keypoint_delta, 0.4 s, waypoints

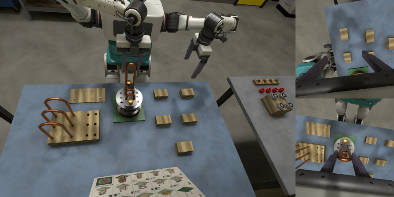R 3 544 504, -1 100 0, 99 1 14, 51. L 322 591 606, 0 100 0, 14 0 -99, 128. Base. Camera 872, 12 84 53, 99 -15 0

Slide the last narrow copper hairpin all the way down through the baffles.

R498595500514500501491499499 L500500500501500496499500504 B500500500
